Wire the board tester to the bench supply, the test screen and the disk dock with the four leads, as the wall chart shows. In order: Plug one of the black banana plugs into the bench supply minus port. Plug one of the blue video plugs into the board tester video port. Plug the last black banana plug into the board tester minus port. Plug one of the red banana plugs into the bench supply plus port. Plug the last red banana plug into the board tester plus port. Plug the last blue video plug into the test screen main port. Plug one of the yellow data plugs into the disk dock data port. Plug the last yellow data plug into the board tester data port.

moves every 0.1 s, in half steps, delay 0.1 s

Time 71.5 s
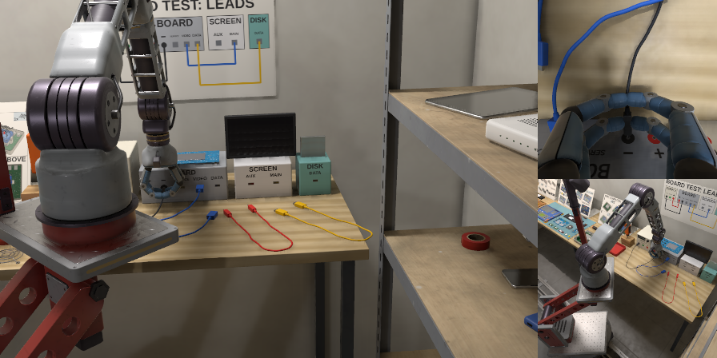C519 R424655650500600500401500489000t518496629i518505629m482511631r482488631e422511601

R500500502i500478483m500473481
R499500504
R499500506
R500500510
R500500510
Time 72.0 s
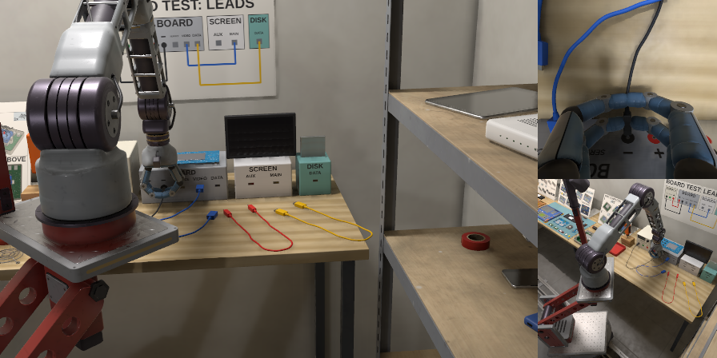C519 R424655650500600500401500489000t518495629i518505629m482511631r482488631e422511601

R500500510
R499498514
R498498516
R498500516m500473480
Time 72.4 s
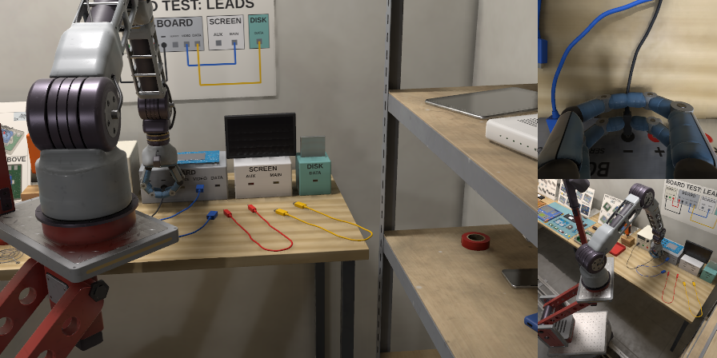C519 R424655651500600499401500489000t518495629i518505629m482511631r482488631e422512602

R500500516t501514489
hold
hold
hold
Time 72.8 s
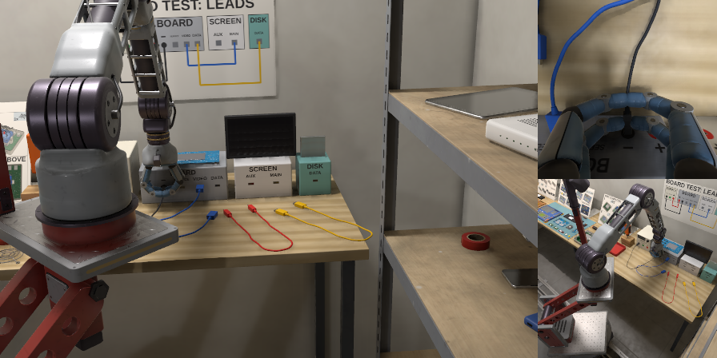C519 R424655652500600500401500489000t519495629i518505629m482511631r482488631e422512602

hold
R499500504
R500500500
R500500498
R499500496
Rr500527480
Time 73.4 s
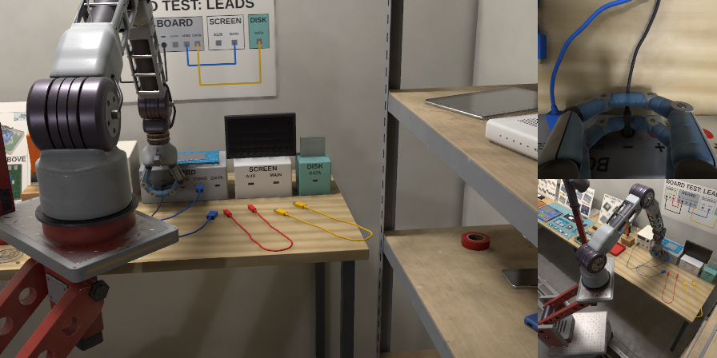C519 R424655652500600500401500489000t519495629i518505629m482511631r482488631e422512602

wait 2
R500502498
R500502502m500474480
Rt500506494i500486490m500482487r500519487
Rt500493500i500504498m500499496r500502496
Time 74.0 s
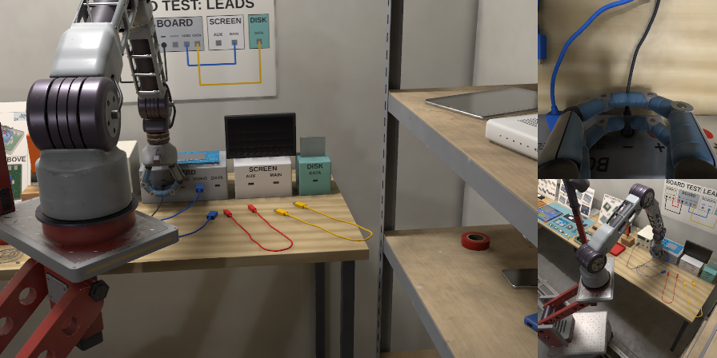C519 R424655652500600500401500489000t519495629i518505629m482511631r482488631e422512602

Rt500482502i500518501m500511499r500489499
Rt500483503i500521502m500514500r500487500
Ri500518503m500514501r500487501
Ri500507501m500506501r500494501
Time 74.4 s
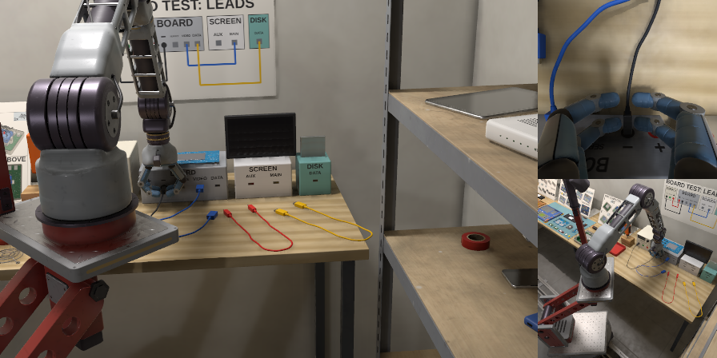C519 R424655652500600500401500489026t519478631i518521630m482521630r482479630e422512602

Rm500501500r500499500
Rt500500499i500499500
hold
R500496500
R500476498
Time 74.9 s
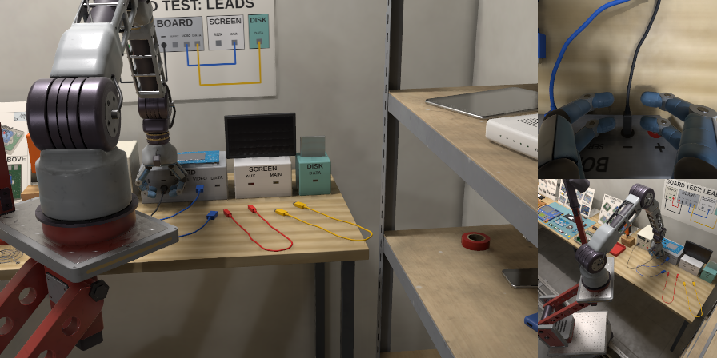C519 R424655652500600500401500489032t519476631i518524631m482524631r482476630e422512602

R508456494t500501500i500498500m500498500r500502500
R538452478500492500500t500504500i500495500m500495500r500505500
R572462464500484500500t500504498i500493497m500493497r500507497
R597474455500480500500t499500500i500499500m500499500r500501500
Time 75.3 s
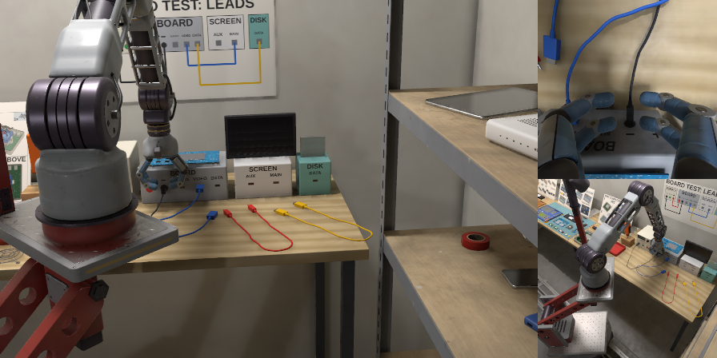C519 R429647650500600500401500486027t519479631i518521630m482522630r482479630e427504597

R604488453500478500500t500501501i500500501m500499501r500501501
R606502451500478500500t500504498i500492497m500492497r500508497
R604508453500478500500t501500500i500500501m500499500r500500501
R602514452498478500500t500500501i500501501m500501501
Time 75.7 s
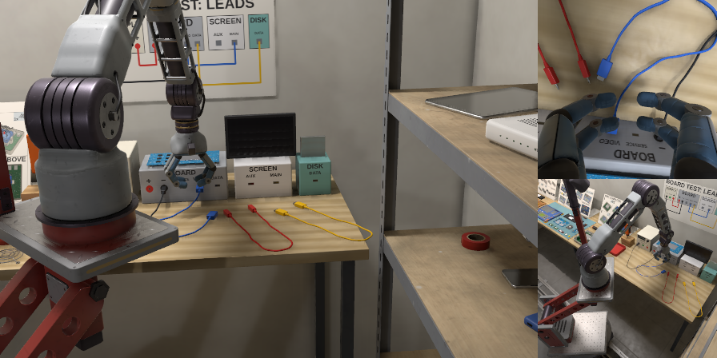C519 R450645640500600501404500471018t519482629i518516629m482516629r482484629e441501592

R599518454498478500500t500499501r500496502
R584518460500482498500
R560514471500488498500
R530508485
